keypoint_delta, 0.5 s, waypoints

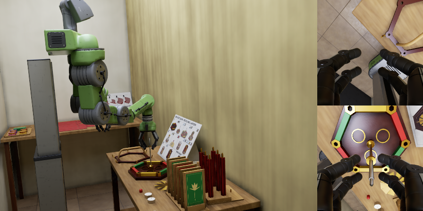R -81 480 1747, 0 100 0, 99 0 -10, 28, tips 18 -23 146, 18 21 146, -18 23 147, -18 -23 147. L -396 442 2102, 0 100 -1, 89 0 -45, 30, tips 18 23 147, 18 -23 147, -18 -23 147, -18 23 147. Base. Camera 642, -1 14 99, 100 6 0

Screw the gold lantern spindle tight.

R501500499513500499487500502t500508500i500494500m500492500r500508500 L500500500504500498496500502t500500500i500500500m500500500r500500500 B500500500
